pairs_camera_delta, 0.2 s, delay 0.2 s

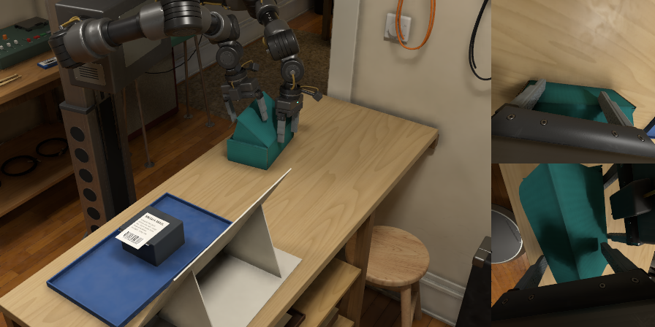R 11 -145 1833, 28 86 42, 85 -2 -52, 101. L 133 -95 1857, -4 92 39, -44 34 -83, 100. Base. Camera 1879, -1 -83 -56

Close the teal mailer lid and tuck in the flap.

R: position x=+13 y=+7 z=-3 rotation rx=-0.1 ry=+0.3 rz=-0.5 grip=-1 | L: position x=-2 y=+0 z=+0 rotation rx=+0.0 ry=+0.0 rz=+0.1 grip=+1 | base forward=+0 left=+0 turn_left=+0.0
